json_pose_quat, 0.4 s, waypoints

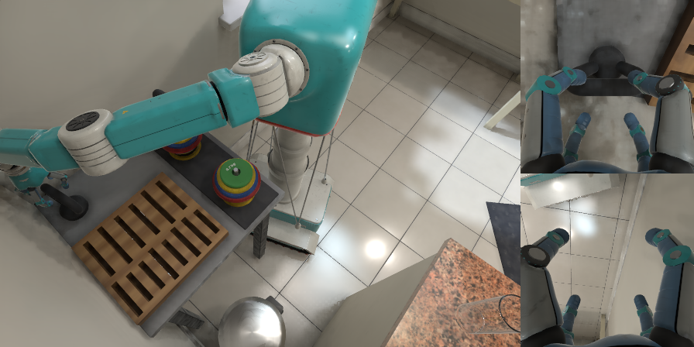R 152 -333 668, 0 0 -100, 53 -85 0, 109, tips 0 -61 123, 61 0 123, 0 62 124, -61 0 123. L 551 525 883, 0 0 -100, -82 -57 0, 65, tips 0 39 123, 40 0 123, 0 -39 123, -40 0 123. Base. Camera -93 686 1670, 14 -45 -88, -94 -33 2
{"right": {"position": [0.152, -0.333, 0.668], "rotation": [0.000, 0.961, 0.276, 0.001], "gripper": 0.109, "thumb": [0.000, -0.061, 0.123], "index": [0.061, 0.000, 0.123], "middle": [0.000, 0.062, 0.124], "ring": [-0.061, 0.000, 0.123]}, "left": {"position": [0.551, 0.525, 0.883], "rotation": [0.001, -0.887, 0.462, 0.001], "gripper": 0.065, "thumb": [0.000, 0.039, 0.123], "index": [0.040, 0.000, 0.123], "middle": [0.000, -0.039, 0.123], "ring": [-0.040, 0.000, 0.123]}, "base": [0.000, 0.000, 0.000]}

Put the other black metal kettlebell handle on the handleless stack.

{"right": {"middle": [0.000, 0.061, 0.124]}, "left": {"position": [0.551, 0.526, 0.847], "rotation": [0.000, -0.887, 0.462, 0.002], "gripper": 0.066, "middle": [0.000, -0.040, 0.123]}}
